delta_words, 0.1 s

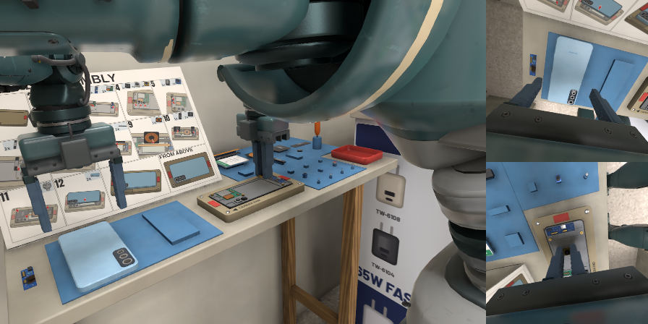R 30 227 619, 0 100 0, 61 0 -79, 13. L -244 197 414, 0 100 0, 80 0 61, 92. Base. Camera 271, -2 31 95, 100 6 0

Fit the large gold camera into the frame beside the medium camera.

R left 19 near 24 tipaway 0 close 4
